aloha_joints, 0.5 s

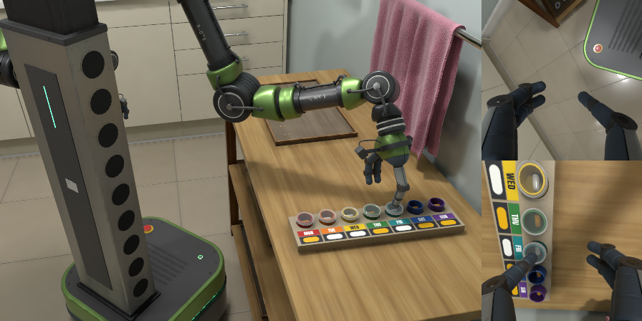R joints 75 16 92 -31 -81 -131, 157 -738 814, -1 -1 -100, 59 80 -1, 76, tips 0 -47 145, 12 47 146, -12 46 147. L joints 8 -43 123 0 -99 0, 188 236 687, 34 5 -94, -93 -14 -34, 49, tips 0 34 146, 12 -33 147, -12 -33 147. Torso joints 577. Base. Camera -734 -982 1482, 67 49 -55, 58 -81 -3
[0.143, -0.757, 2.145, 0.000, -1.736, 0.003, 0.39, 0.000, 0.034, 0.146, 0.012, -0.033, 0.147, -0.012, -0.033, 0.147, 1.314, 0.272, 1.613, -0.539, -1.419, -2.294, 0.60, 0.000, -0.047, 0.145, 0.012, 0.047, 0.146, -0.012, 0.046, 0.147, 0.577, 0.000, 0.000, 0.000]

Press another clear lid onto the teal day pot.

[0.145, -0.757, 2.145, 0.000, -1.736, 0.001, 0.39, 0.000, 0.034, 0.146, 0.012, -0.033, 0.147, -0.012, -0.033, 0.147, 1.307, 0.294, 1.610, -0.536, -1.442, -2.300, 0.60, 0.000, -0.048, 0.146, 0.012, 0.046, 0.147, -0.012, 0.046, 0.147, 0.577, 0.000, 0.000, 0.000]
